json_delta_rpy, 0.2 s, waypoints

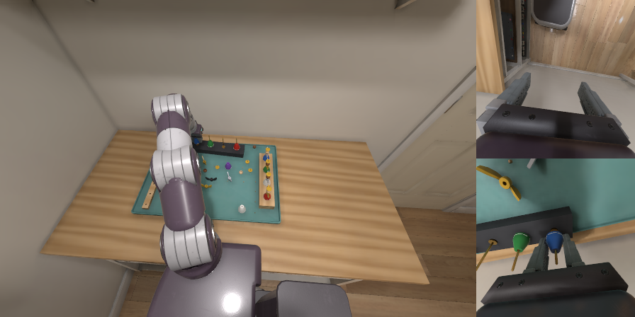R 203 -741 872, -2 -34 -94, 100 -7 0, 31. L 404 88 1074, 0 0 -100, 0 100 0, 94. Base. Head -86 52. Camera -53 -78 1588, 4 -61 -79, -100 -7 0

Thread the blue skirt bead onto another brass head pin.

{"right": {"position": {"x": -0.4, "y": -0.6, "z": -5.5}, "grip": 0.30}, "left": {"position": {"x": 0.0, "y": -0.1, "z": 0.0}}, "base": {"forward": 0.0, "left": 0.1, "turn_left": 0.0}, "head": {"pan": 0.1, "tilt": 0.0}}
